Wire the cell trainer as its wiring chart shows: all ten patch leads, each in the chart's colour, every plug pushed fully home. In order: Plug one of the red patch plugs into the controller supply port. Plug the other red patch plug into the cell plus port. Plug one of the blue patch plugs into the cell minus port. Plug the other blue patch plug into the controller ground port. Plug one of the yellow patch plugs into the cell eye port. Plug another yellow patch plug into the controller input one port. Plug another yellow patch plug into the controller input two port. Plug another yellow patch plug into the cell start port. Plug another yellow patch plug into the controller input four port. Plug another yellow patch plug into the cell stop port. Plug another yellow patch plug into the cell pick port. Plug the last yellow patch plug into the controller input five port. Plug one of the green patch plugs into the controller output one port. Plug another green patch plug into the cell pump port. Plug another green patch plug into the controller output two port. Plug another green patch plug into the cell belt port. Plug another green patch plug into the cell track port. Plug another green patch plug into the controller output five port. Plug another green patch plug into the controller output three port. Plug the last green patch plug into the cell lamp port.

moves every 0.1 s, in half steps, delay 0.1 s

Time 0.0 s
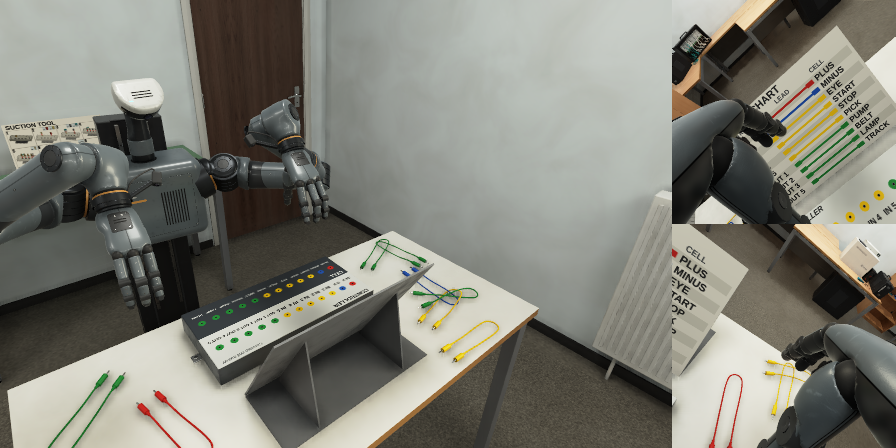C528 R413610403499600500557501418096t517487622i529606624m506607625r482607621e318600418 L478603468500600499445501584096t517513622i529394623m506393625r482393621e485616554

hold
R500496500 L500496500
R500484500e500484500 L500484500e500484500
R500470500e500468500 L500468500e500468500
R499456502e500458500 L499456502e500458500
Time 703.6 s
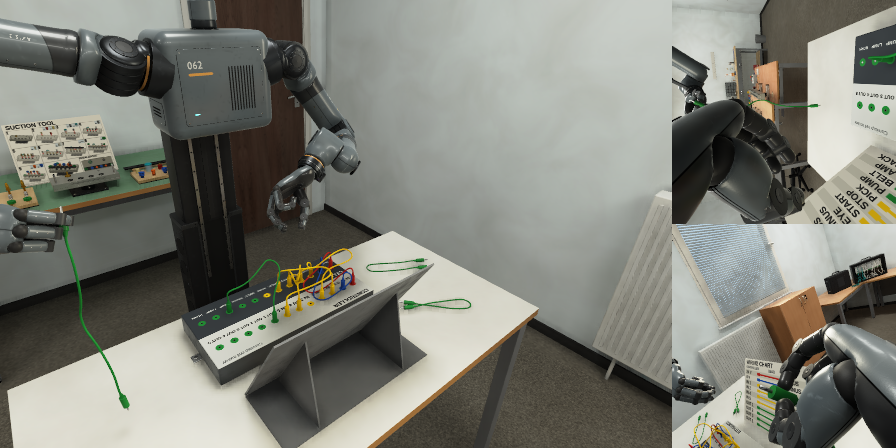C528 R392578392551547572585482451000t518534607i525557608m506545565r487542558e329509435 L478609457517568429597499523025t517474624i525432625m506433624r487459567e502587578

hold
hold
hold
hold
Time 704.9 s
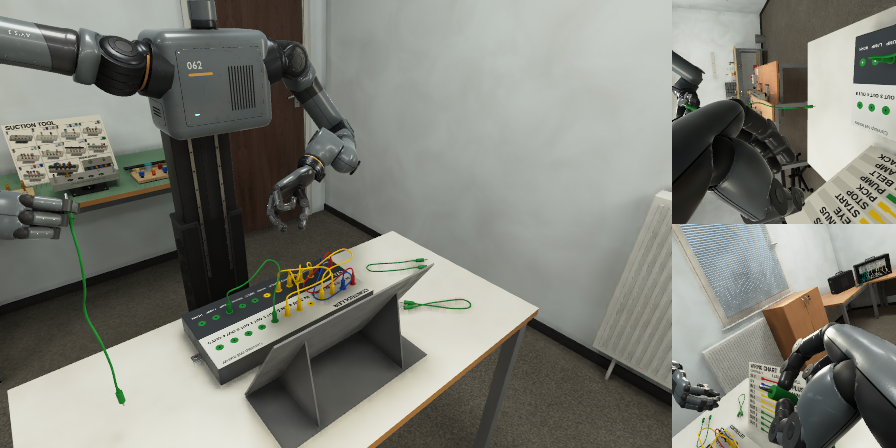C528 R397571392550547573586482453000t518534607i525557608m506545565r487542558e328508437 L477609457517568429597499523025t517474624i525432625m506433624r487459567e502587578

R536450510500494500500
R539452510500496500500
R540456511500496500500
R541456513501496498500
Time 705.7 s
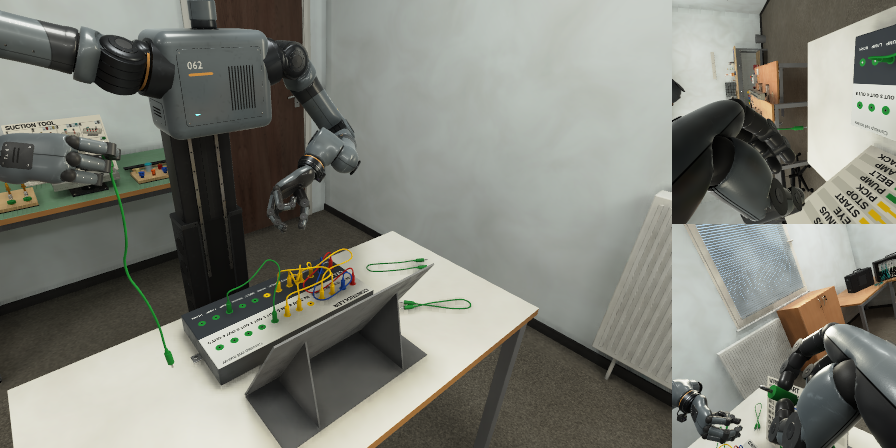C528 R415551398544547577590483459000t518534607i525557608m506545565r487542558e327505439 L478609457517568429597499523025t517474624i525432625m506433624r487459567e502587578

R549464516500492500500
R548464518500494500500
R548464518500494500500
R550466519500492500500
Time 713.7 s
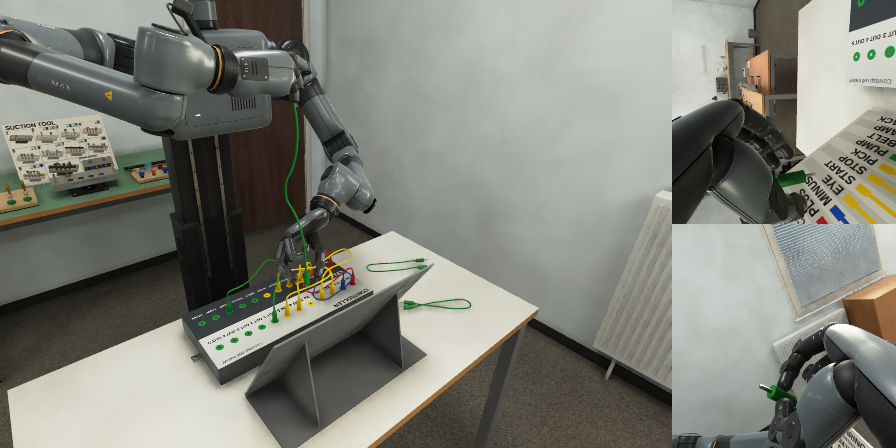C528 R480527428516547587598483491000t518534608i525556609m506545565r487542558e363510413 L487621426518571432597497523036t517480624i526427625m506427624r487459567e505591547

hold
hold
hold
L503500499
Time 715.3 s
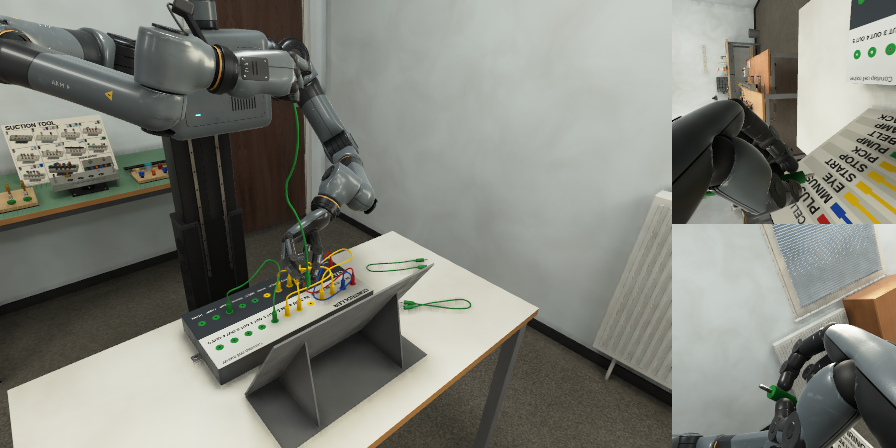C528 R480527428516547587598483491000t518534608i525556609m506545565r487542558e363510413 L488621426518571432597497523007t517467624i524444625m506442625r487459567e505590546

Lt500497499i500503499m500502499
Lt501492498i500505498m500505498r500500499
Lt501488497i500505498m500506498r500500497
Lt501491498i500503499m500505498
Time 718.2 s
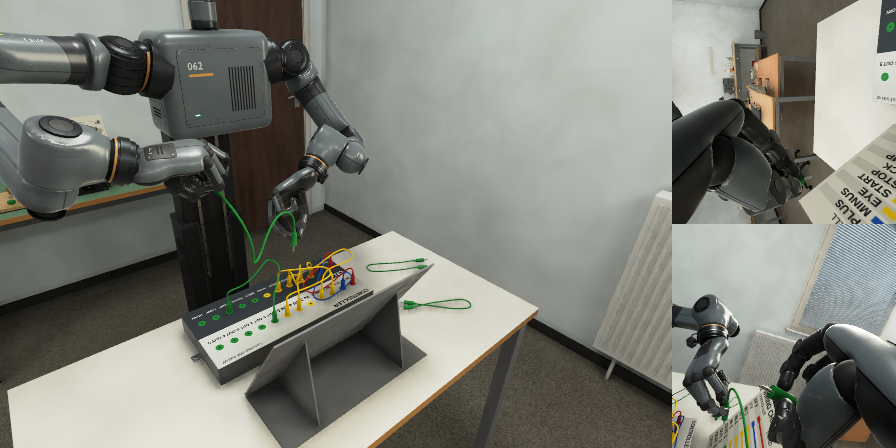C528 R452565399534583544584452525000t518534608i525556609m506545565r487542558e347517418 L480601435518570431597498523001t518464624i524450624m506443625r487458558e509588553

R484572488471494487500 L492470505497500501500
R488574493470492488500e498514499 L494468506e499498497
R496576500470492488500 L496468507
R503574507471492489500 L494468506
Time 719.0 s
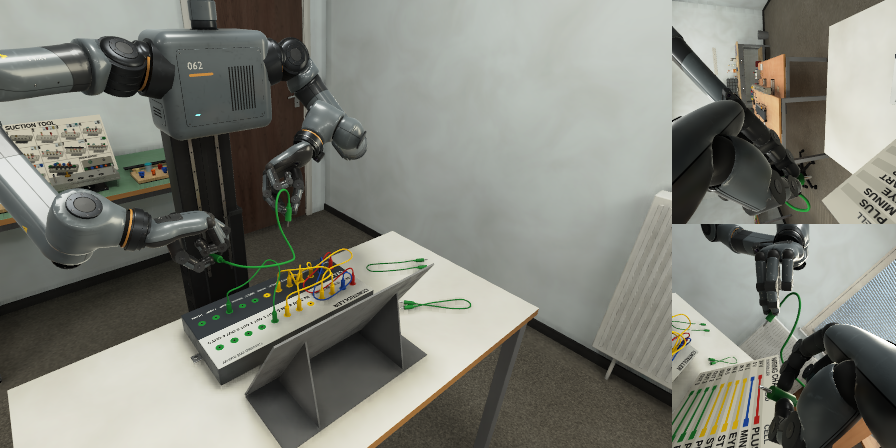C528 R450597398547588511570456555000t518534608i525556609m506545565r487542558e347527417 L478588437518569430597499523001t518464624i524450624m506443625r487458558e511586551

R517572518473492490500 L495466504
R521568523470490491500 L496468502
R523560524470490491500 L497470501497500501500
R525556525470490491500e510532499 L496468502
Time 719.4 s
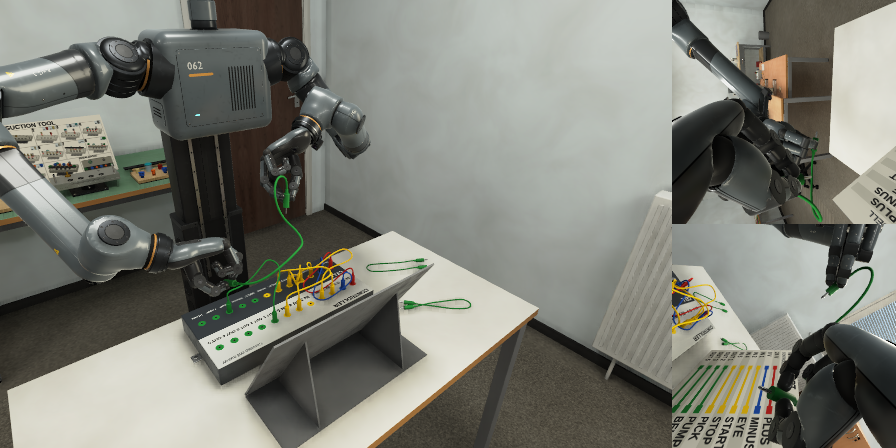C528 R454611401552585498564463567000t518534608i525556609m506545565r487542558e349535417 L477581438518569430597499523001t518464624i524450624m506443625r487458558e513584548

R526550526469490493500 L498468503
R529546529469488493500 L497468501
R531544533469488493500 L497470501
R535540535469488493500 L497470501
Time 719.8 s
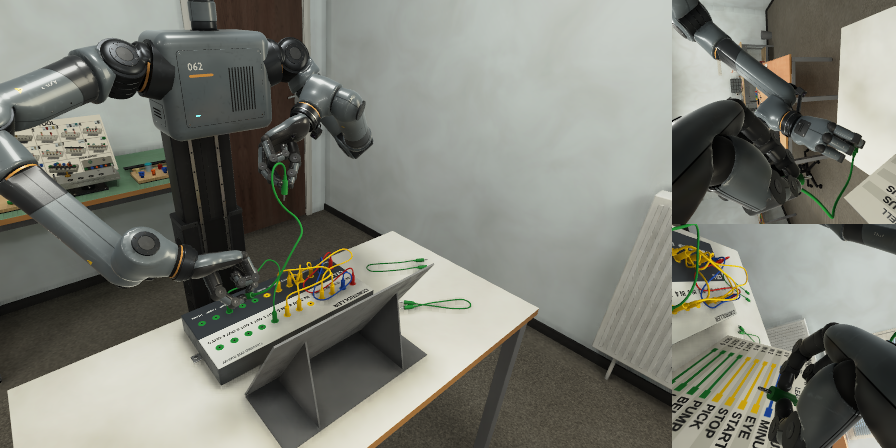C528 R461624408559579482555478581000t518534608i525556609m506545565r487542558e352543417 L476574438518568429597499523001t518464624i524450624m506443625r487458558e515583545

R535538538471488494500 L497468501
R535532538473490495500 L497470501
R533524539475490494500 L497474501
R525514532480492495500 L497480501498502499500
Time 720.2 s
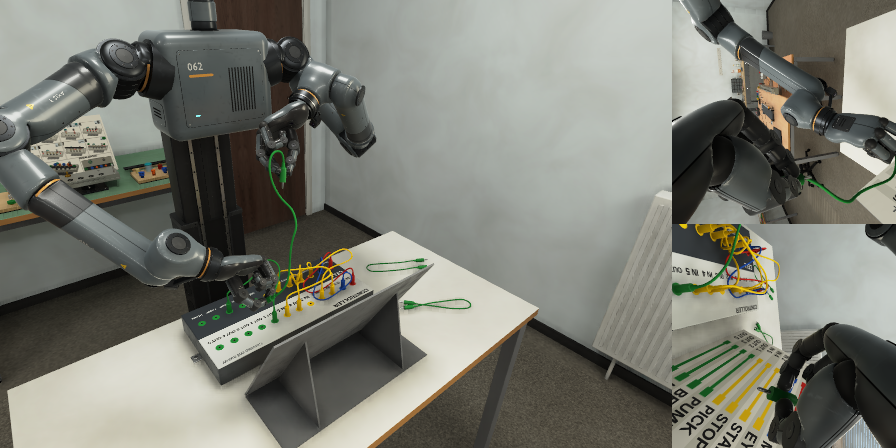C528 R469631415565571471547494588000t518534608i525556609m506545565r487542558e355551417 L476567438518568429597499524001t518464624i524450624m506443625r487458558e516581541

R517508522486496496500 L498486499t500493498i500502499m500506498r500499499
R510504513492498498500 L498490499t500492498
Rt500504498
R501500503 L500498500
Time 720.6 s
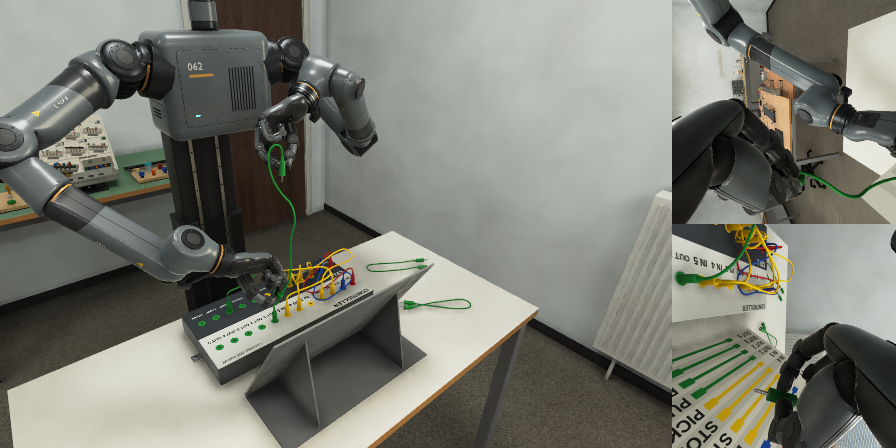C528 R473633420567566467544501590000t518534608i525556609m506545565r487542558e357556418 L475564438517568429597499523001t518463624i524450624m506443625r486457557e517579539

Lr500500499
hold
Lt500492497i500502499
hold
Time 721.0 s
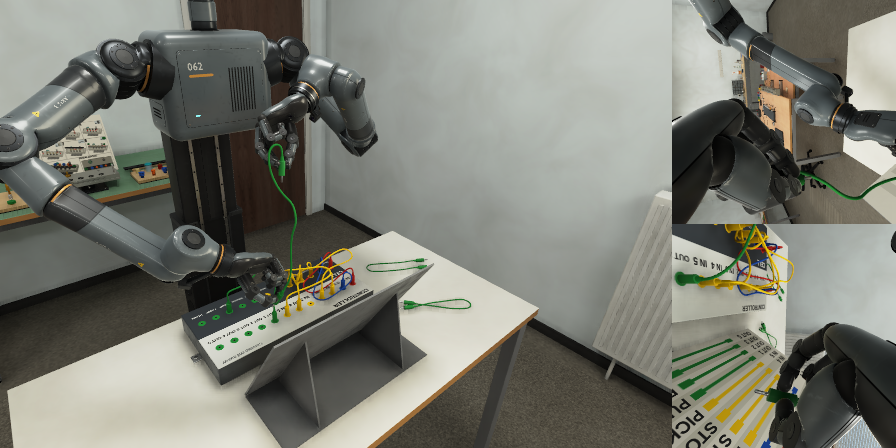C528 R473633420567566467544501590000t517534608i525556609m506545565r487542558e357556418 L475564438517568428597499523000t518463624i524450624m506442626r486457557e517579539

Rt501502499i500498499
Rt501500500i500499500
Rt500499500i500501500
Rt500498500i500502500
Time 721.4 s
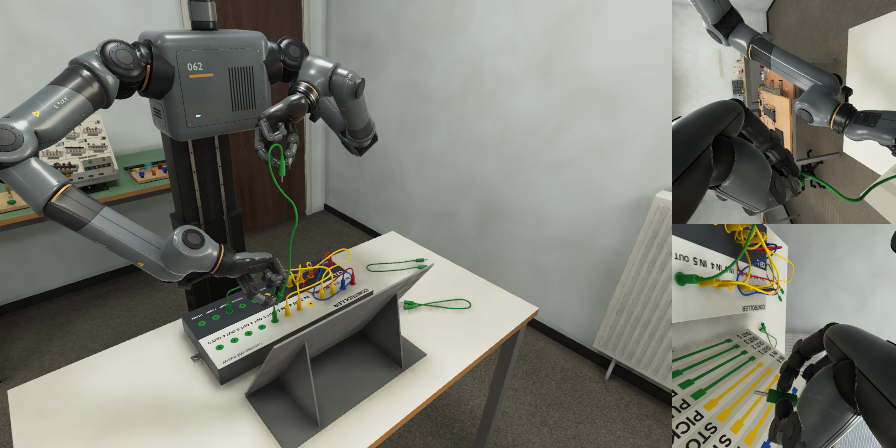C528 R473633420567566467544501590000t518534608i525556609m506545565r487542558e357556418 L475564438517568428597499523000t518463623i524450623m506442626r486457557e517579539

Rt499496500i500505500m500500502r500499502
Rt500491501i501510500m500499505r500499505
Rt500487500i501515500m500499507r500499505
Rt500489500i501513500m500499507r500499505
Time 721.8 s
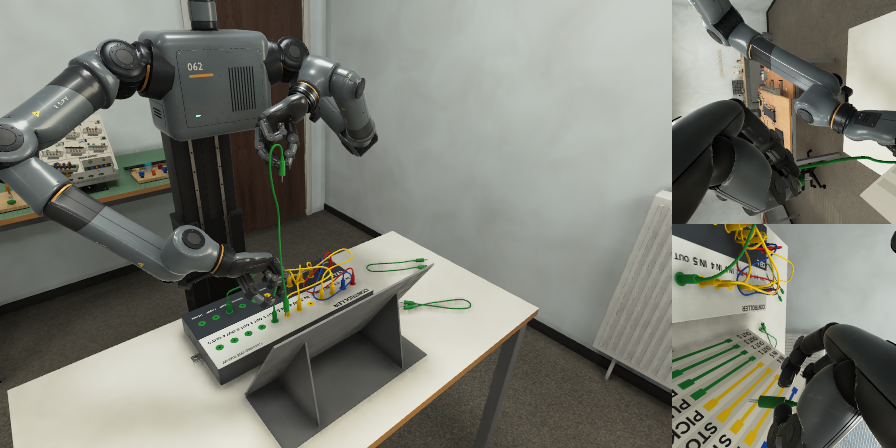C528 R473633420567566467544501590010t517528608i525564609m506544568r487541561e357556418 L475564438517568428597499523000t518463623i524450623m506442626r486457557e517579539

Rt500493500r500499504
Rt500497499m500500503
Rr500500502
hold
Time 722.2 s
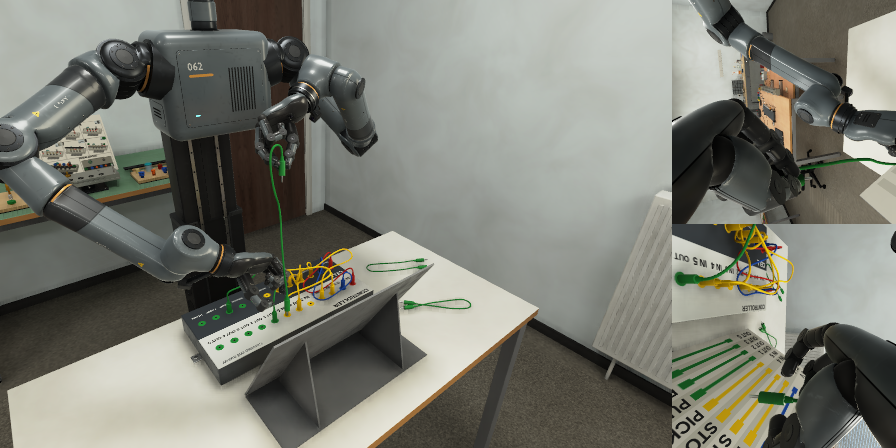C528 R473633420567566467544501590024t517519608i526574609m506543574r487540566e357556418 L475564438517568429597499523000t518463623i524450623m506442626r486457557e517579539

R495500504
R484502511
R468504518
R455504524
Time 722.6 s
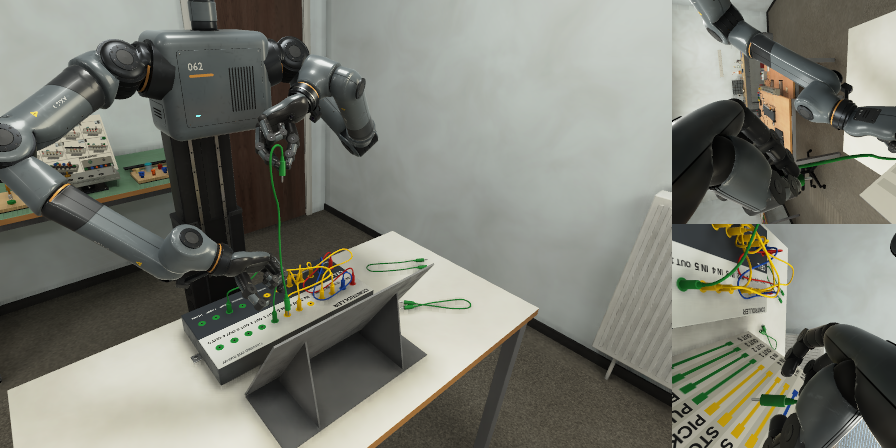C528 R470633421567566467544501590024t517519607i526574609m506544575r487540566e356556419 L476564438517568429597499523000t518463623i524450623m506442626r486457557e517579539

R452506529
R452508532
R452508532499498502500
R452504532
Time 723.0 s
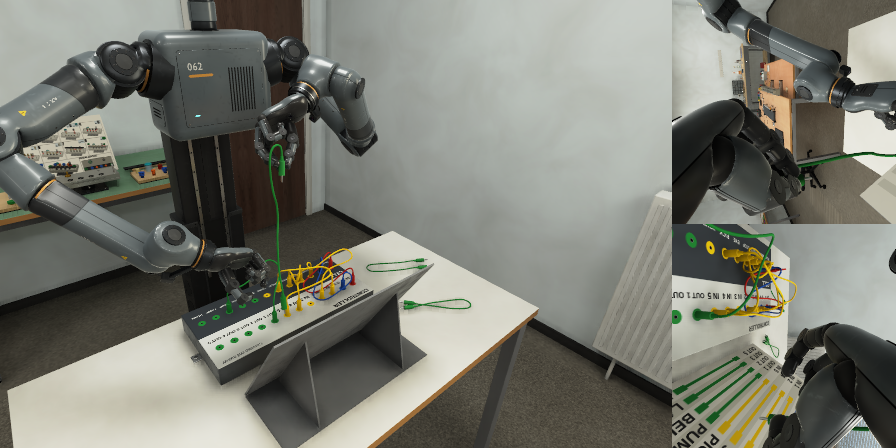C528 R460635428567566467544501590024t517518607i526574609m506544575r487540566e347555423 L475564438517568428597499523000t518463623i524450623m506442626r486457557e517579539

R456504529
R461502525
R469502521
R476504513
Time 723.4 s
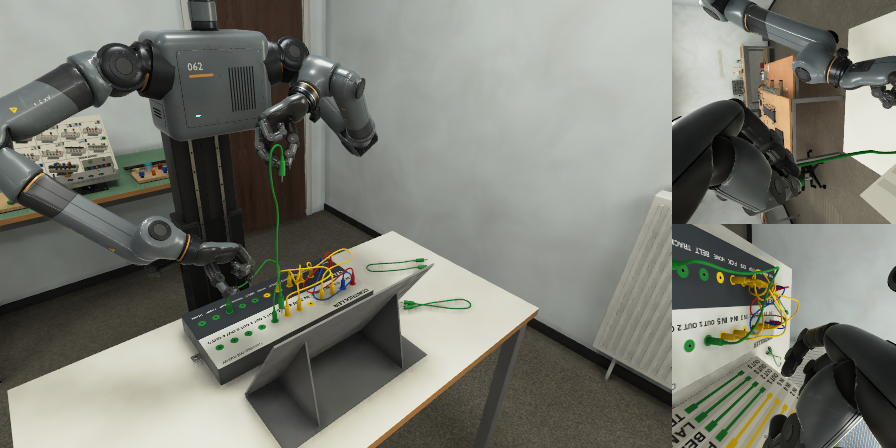C528 R451635434567567467543502590024t517518607i526574609m506544575r487540566e339553428 L475564438517568428597499523000t518463623i524450623m506442626r486457557e517579539

R486502508
hold
hold
hold
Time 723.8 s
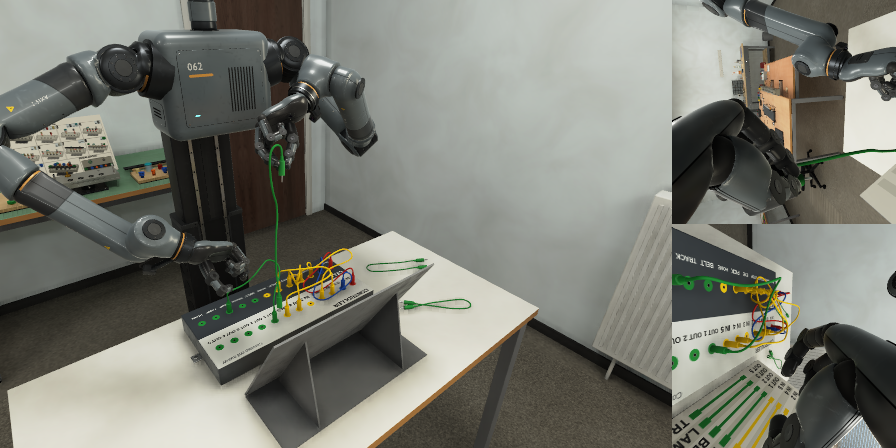C528 R448636435567566467543502590024t517518607i526574609m506544575r487540566e336553430 L475564438517568428597499523000t518463623i524450623m506442626r486457557e517579539

hold
hold
hold
hold
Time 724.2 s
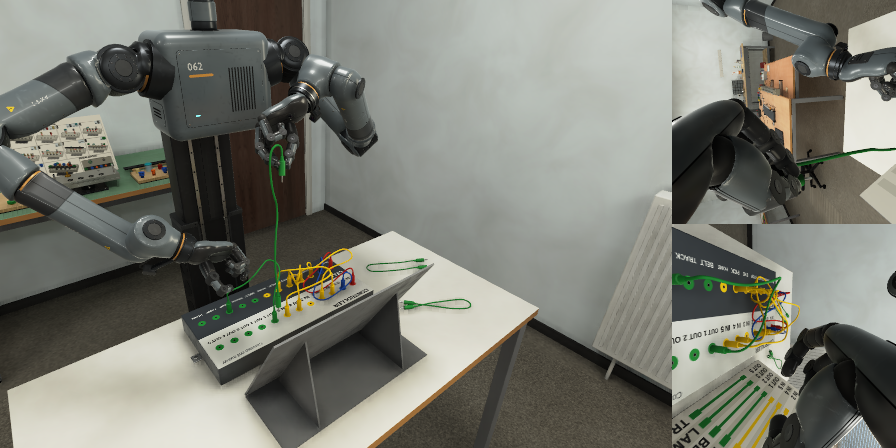C528 R448636435567567467543501590024t517518607i526574609m506544575r487540566e336553430 L475564438517568428597499523000t518463623i524450623m506442626r486457557e517579539

Rt500499503i500502504m500500502
Rt500494510i501509512m500502516
Rt499482515i502521515m500519537
Rt500475512i502527510m500550545
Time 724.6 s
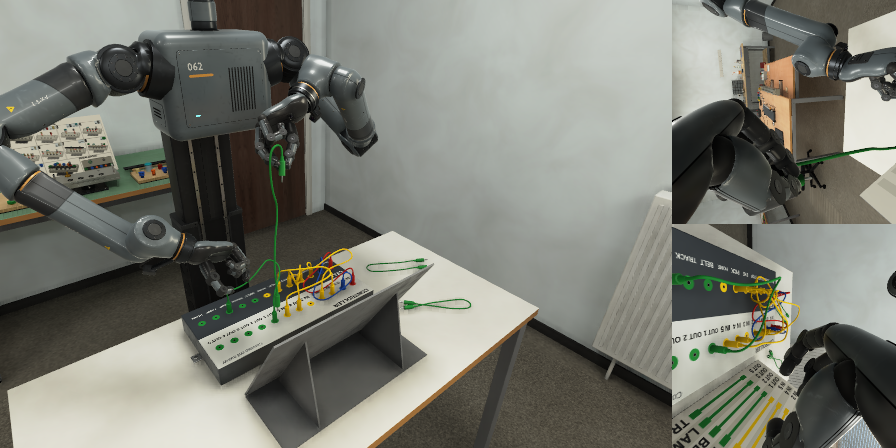C528 R448636435567567467543501590031t517515614i527581618m506544585r487540566e336553430 L475564438517568428597499523000t518463623i524450623m506442626r486457557e517579539

Rt500477505i502517503m500558531
Rm500540511
Rt500494499i500503500m500521501
Rt500497499i500503499
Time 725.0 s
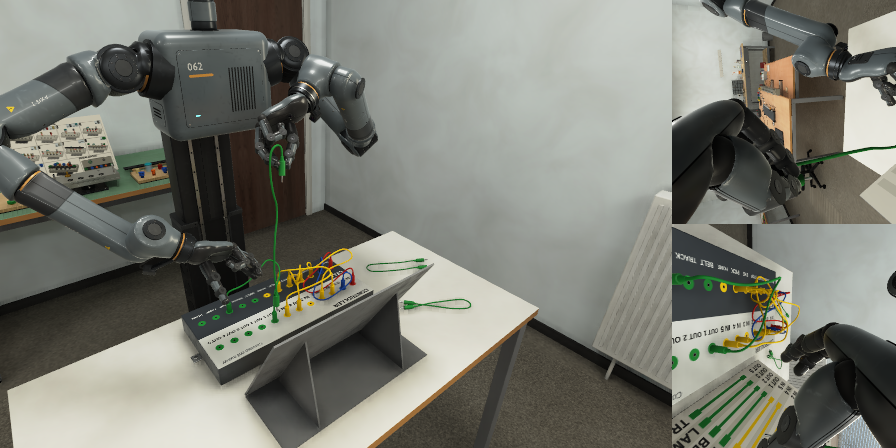C528 R448636435567566467543501590096t517489622i529603624m506601625r487540566e336553430 L475564438517568428597499523000t518463623i524450623m506442626r486457557e517579539

hold
hold
hold
hold
hold
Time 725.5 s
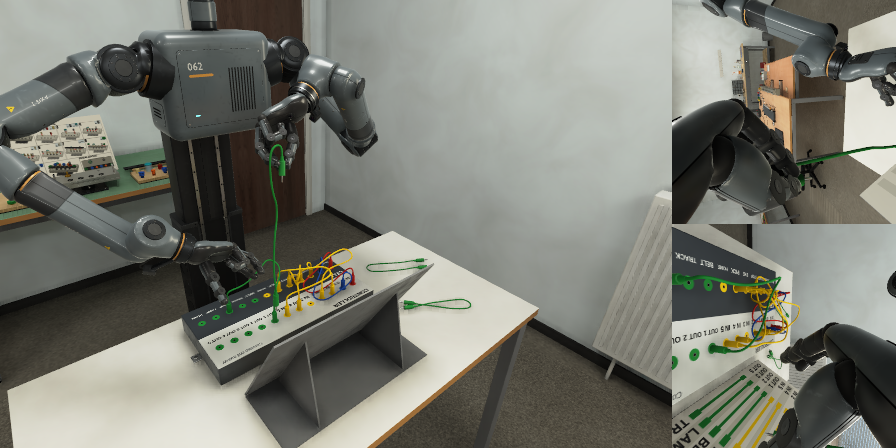C528 R448636435567566467543501590096t517487622i529602625m506607625r487540566e336553430 L475564438517568428597499523000t518463623i524450623m506442626r486457557e517579539

hold
hold
hold
hold
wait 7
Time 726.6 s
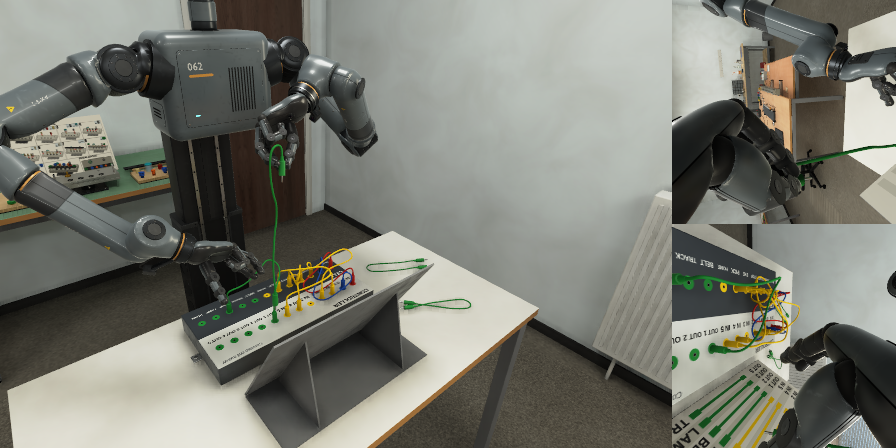C528 R448636435567567467543501590096t517487622i529602625m506607625r487540566e336553430 L475564438517568428597499523000t518463623i524450623m506442626r486457557e517579539

hold
hold
hold
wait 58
R512502496t500506502i500501500m500499500
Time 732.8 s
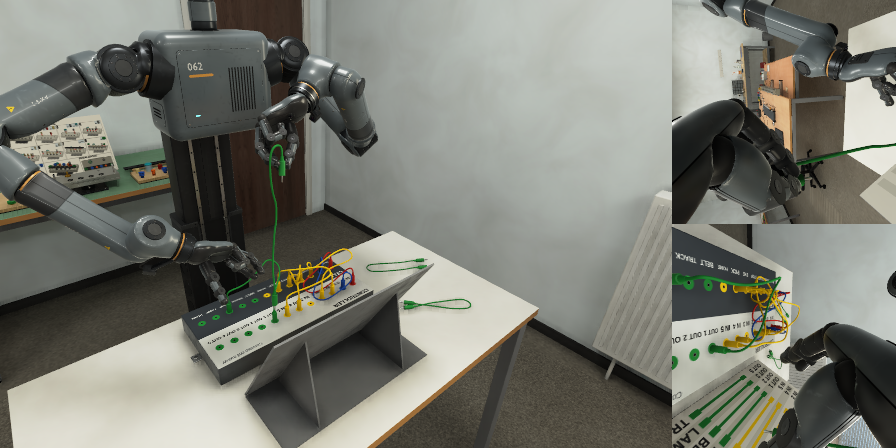C528 R448636435567567467543501590096t517487622i529602625m506607625r487540566e336553430 L475564438517568428597499523000t518463623i524450623m506442626r486457557e517579539

R527504491497502501500t500513502i500496500m500493500
R537506485494502501500t500517502i499490500m500488500
R544504482t500513500i499489499
R548502480497500501500t500509499i499490499m500489499
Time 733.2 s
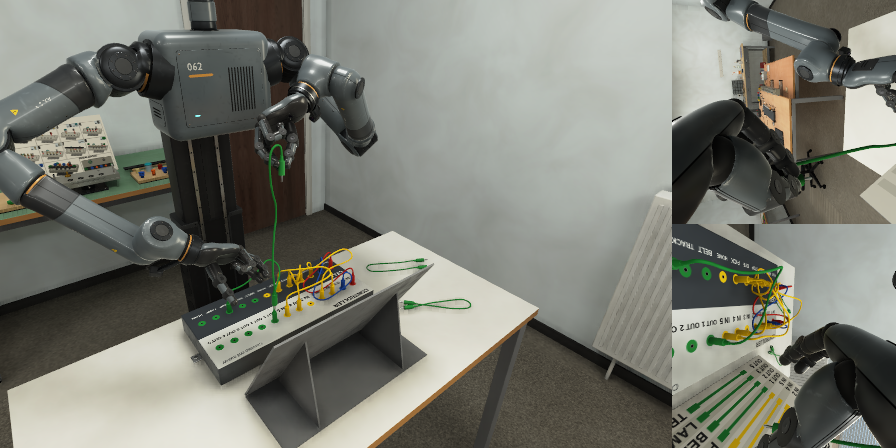C528 R453636433566566465544503590083t517499624i528597625m506600625r487540566e340555428 L475564438517568428597499523000t518463623i524450623m506442626r486457557e517579539

R548502480497500501500t500510500i499489500m500489500
R542500481t500513500i499487500m500488500
R534498483t500508500i499487500m500488500
R526498488i500495500m500488500
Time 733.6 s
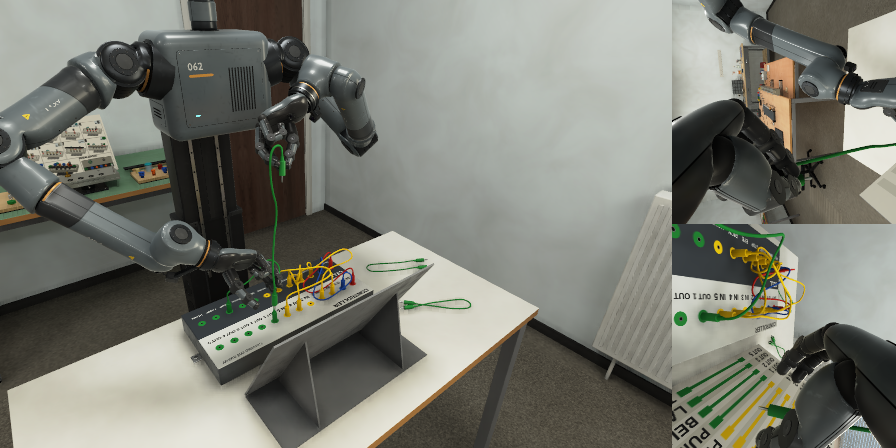C528 R463637429566566464544505590055t517512624i527582625m506586625r487540566e349557423 L475564438517568429597499523000t518463623i524450623m506442626r486457557e517579539

R517498492t500502500i500495500m500495500
R509500496t500502500m500495500
R503500499t500503500m500497500
Rt500501500m500498500
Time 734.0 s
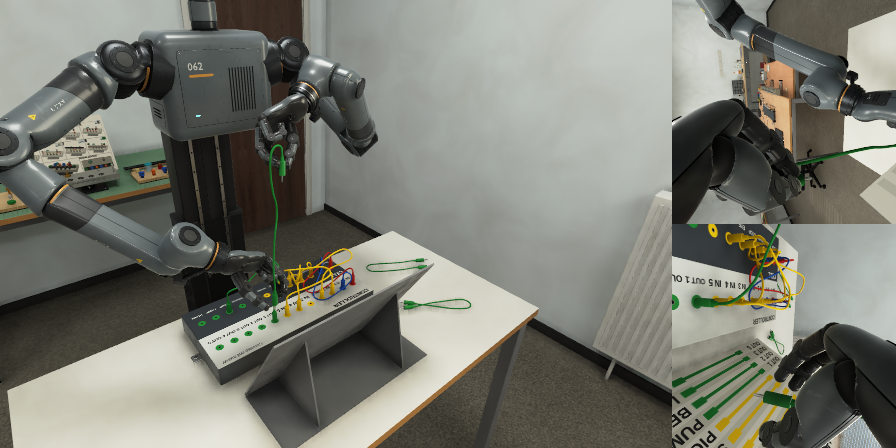C528 R467637427566566464544505590041t517517624i526574625m506576625r487540566e353557421 L475564438517568429597499523000t518463623i524450623m506442626r486457557e517579539

Rt500505499i500497500m500497499r500500499
Rt500501500i500499500m500499500r500500501
Rt500505500i500498500m500497500r500500499
Rt500500501i500502500m500501500r500500501
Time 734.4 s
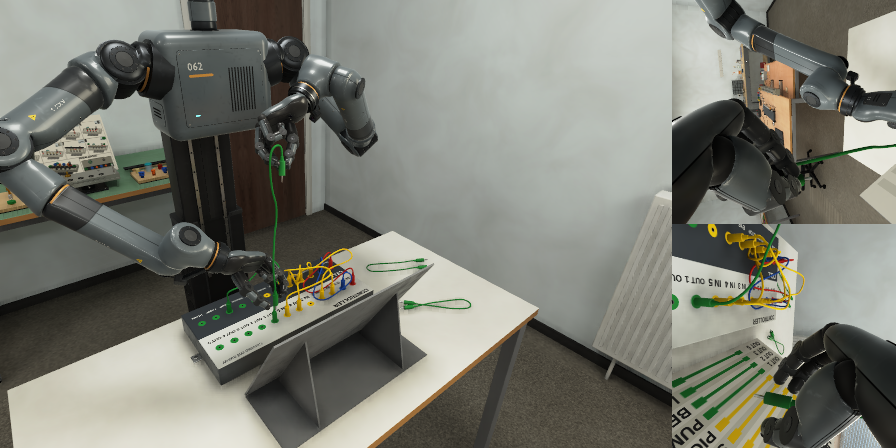C528 R467637426566566464544505590035t517521623i526571625m506572624r487540566e353557421 L475564438517568428597499523000t518463623i524450623m506442626r486457557e517579539

Rm500501500
Rt500498500
hold
Rt500506499i500495500m500495500
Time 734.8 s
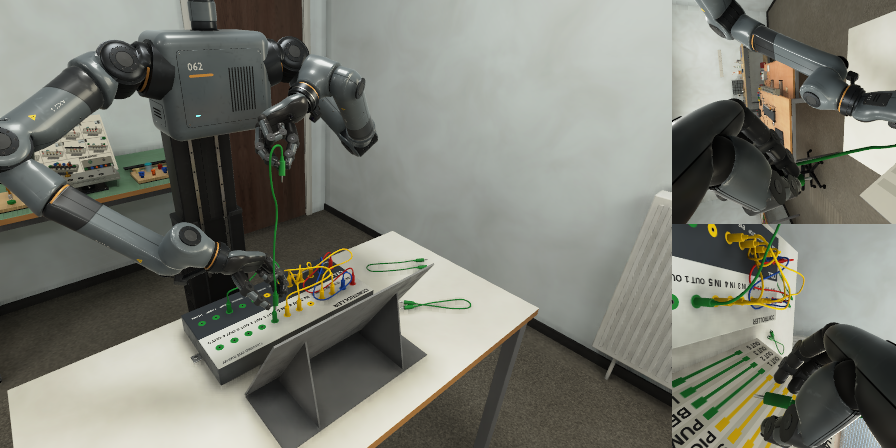C528 R467637426566566464544505590036t517521624i526573625m506573625r487540567e353557421 L475564438517568428597499523000t518463623i524450623m506442626r486457557e517579539

Rt500506500
Rm500495500
Rt500504500i500495500m500495500
Rt500504500m500495500
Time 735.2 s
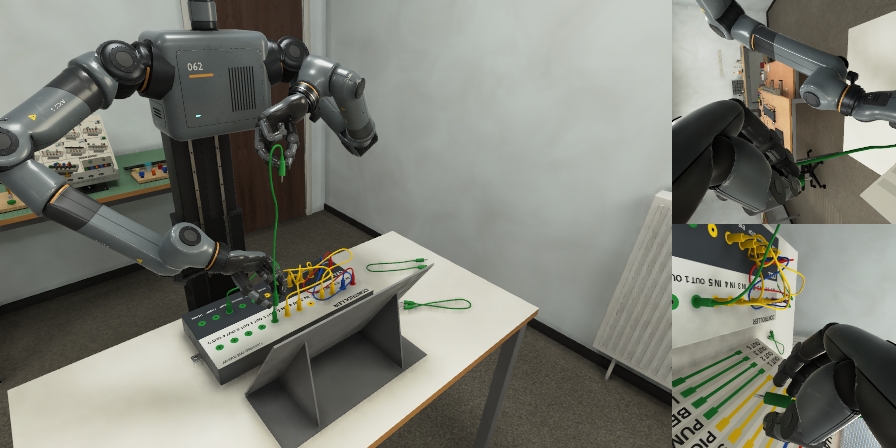C528 R467637426566566464544505590025t517526624i525568625m506568625r487540567e353557421 L475564438517568428597499523000t518463623i524450623m506442626r486457557e517579539

Rt500504500i500495500m500495500
Rt500504500i500495500m500495500
Rt500504500i500495500m500495500
Rt500505500i500495500m500495500
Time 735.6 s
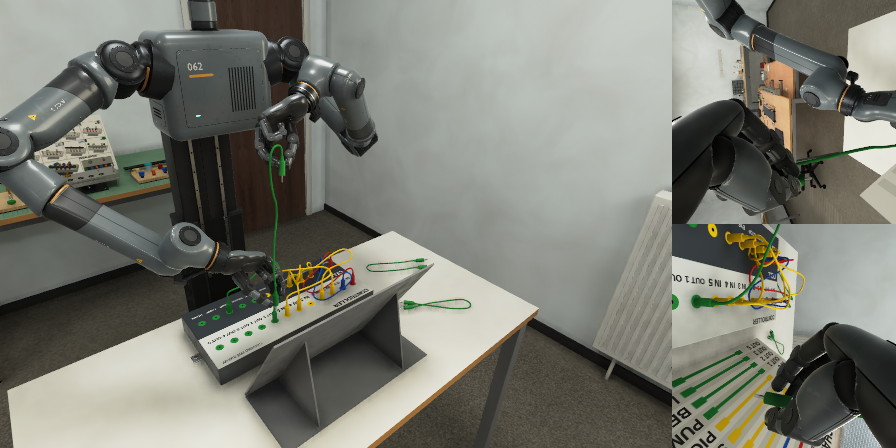C528 R467637426566566464544505590016t517530624i525563625m506562625r487540567e353557421 L475564438517568428597499523000t518463623i524450623m506442626r486457557e517579539

Rt500505500i500495500m500495500
Rt500505500i500495500m500495500
Rt500500499i499494500m500500499
Rt500506498i500497499m500497498r500500499
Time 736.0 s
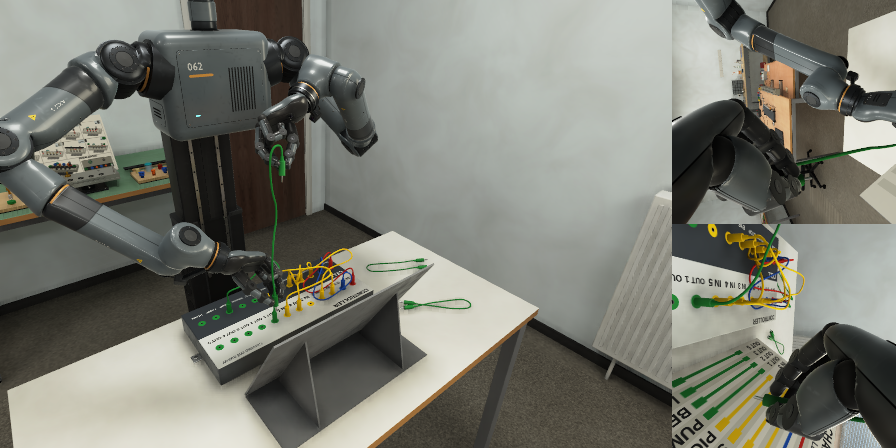C528 R467637426566566464544505590007t517533624i524557625m506557626r487540567e353557421 L475564438517568428597499523000t518463623i524450623m506442626r486457557e517579539

Rt501511497i500495498m500494498r500500497
Rt501510498i500497498
Rr500500497
Rm500495498r500500497
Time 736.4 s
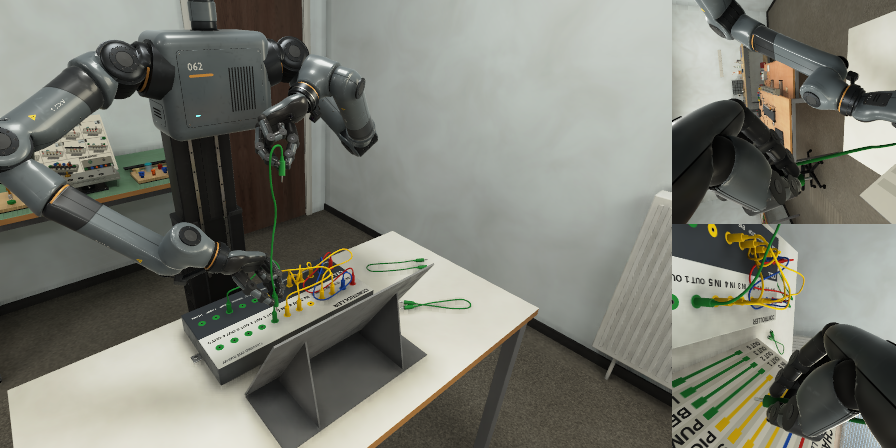C528 R467637426566566464544505590005t517534624i524556625m506556625r487540564e353557421 L475564438517568428597499523000t518463623i524450623m506442626r486457557e517579539

Rr500500497
hold
Rt500509497r500500497
hold
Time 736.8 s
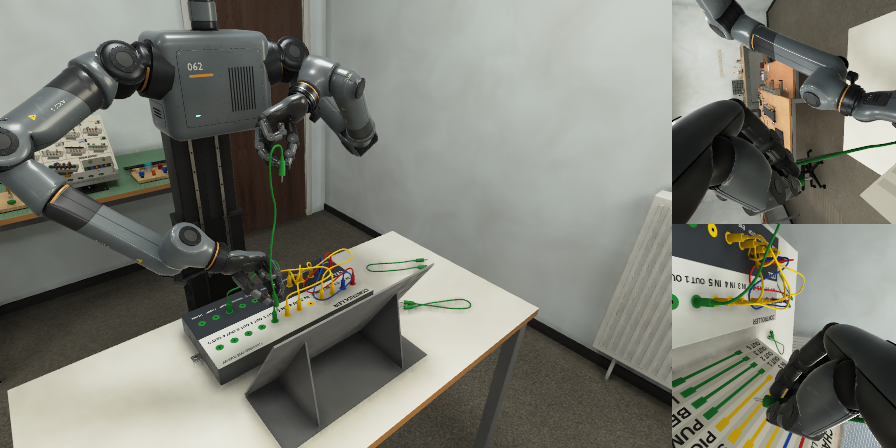C528 R467637426566566464544505590005t517534624i524555624m506556625r487540561e353557421 L475564438517568428597499523000t518463623i524450623m506442626r486457557e517579539

hold
R497500505501498503500r500501499 L509512512
R491502511501496506500t501510498r500501499 L518526525
R490502517503494507500i500496499r500501499 L526540535
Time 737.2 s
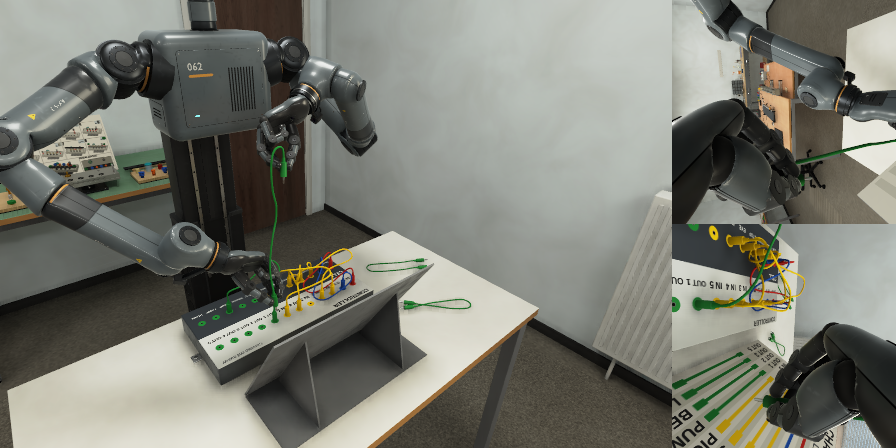C528 R467637427566567465543505590005t517534624i524555624m506556625r487541559e353557421 L476566440517568429597499523000t518463623i524450623m506442626r486457557e517580541

R487504520505492508500r500501499 L530548542
R486506519505492510500t501510497r500501499 L528552546
R484508518504492509500t501511497m500494498r500501499 L524552545
R485510517504492509500 L520554543500498500500
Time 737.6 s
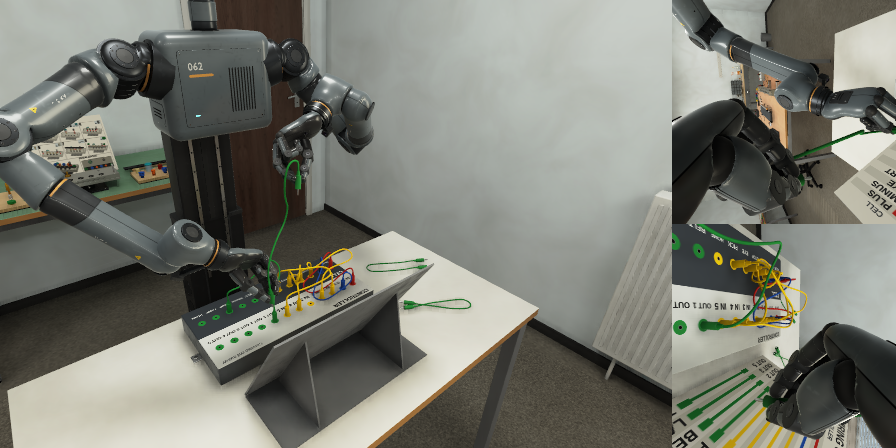C528 R464638431563572470538505593005t517535624i524555625m506557625r487542557e355553418 L483577449517567428597499523000t518463623i524450623m506442626r486457556e515583556

R485512517505492510500m500494497 L520556543e466508575
R484514518504492509500i500496499 L517556541
R485514521505492508500 L513556541
R484516526 L508556540500498500500
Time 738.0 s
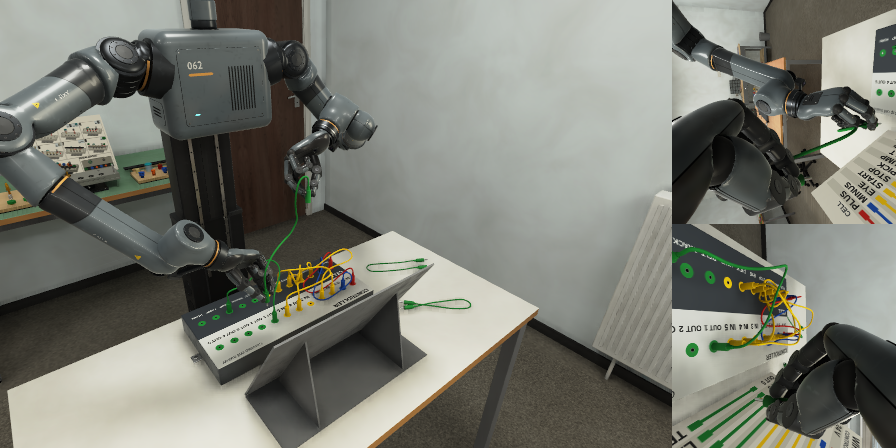C528 R460641435560577476531505595004t517535624i524555625m506556625r486543557e358549416 L487589458518567428597499523000t518463623i524450623m506442626r486457556e508585573

R484518526 L505558541500496500500
R484520526t500509497 L500560542502496501500
R485520524 L497560543501496498500
R486524522 L497562543501494498500
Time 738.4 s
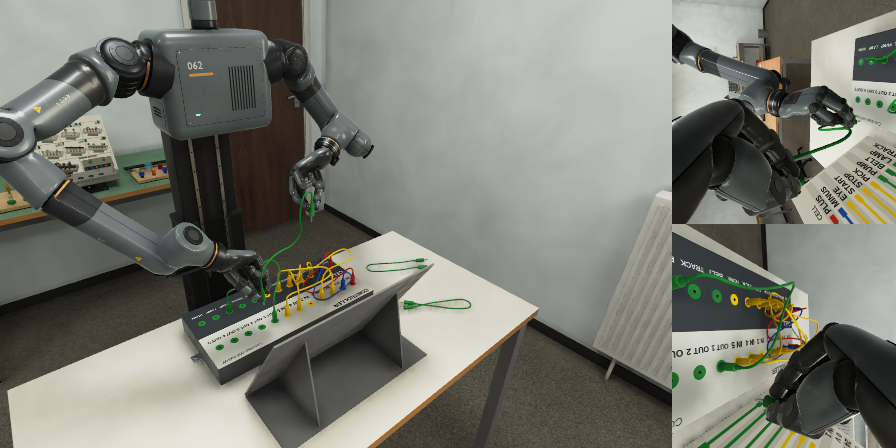C528 R457645441559578478530504595004t517535624i524555625m506556625r486543557e357551417 L487602467519568429597500526000t518463623i524450623m506442626r486457556e500585587

R487526520m500495498r500500501 L496560540500494500500
R491530515 L492560540500496500500t500493498i500502500
R493532512 L489558538500496500500r500500501
R496534510 L487552532500496500500
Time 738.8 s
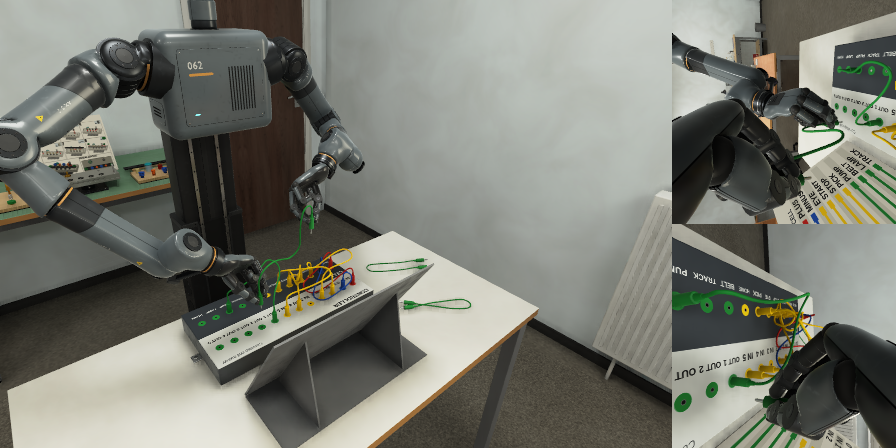C528 R455651445559578478530504595004t517535624i524555625m506556625r486543558e356556420 L486615476522568430596499529000t518463623i524450624m506442626r486457557e491582598

R500536507 L489542526500496500500
R501538503 L490532520
R502536501 L491522515
R502530501 L495512509
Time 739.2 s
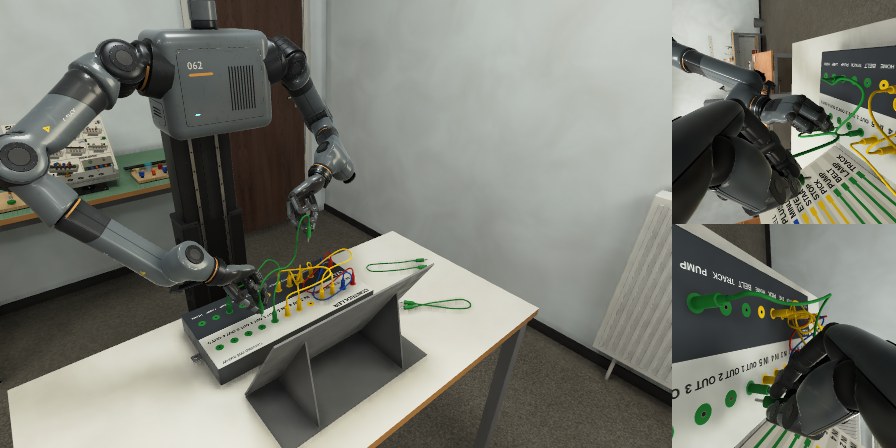C528 R455660446559578478530504595004t517535624i524555625m506556625r486543558e356563422 L484623482524568430595499532000t518463623i524451624m506443626r486457557e484581604

R500526500
R500520500
R499514502
hold
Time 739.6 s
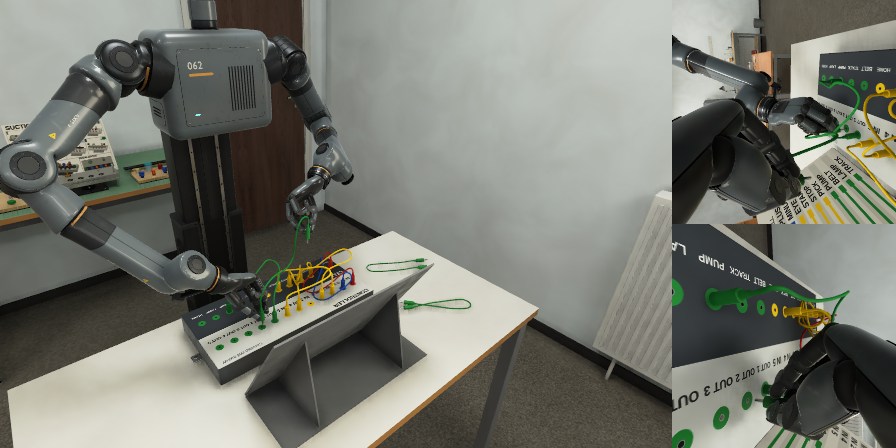C528 R455665446559578478530504595004t517535624i524555625m506556625r486543558e357567425 L483624482524568430595499531000t518463623i524451624m506443626r486457557e483580605

hold
hold
R498502496
R497502493501500498500
R497502493
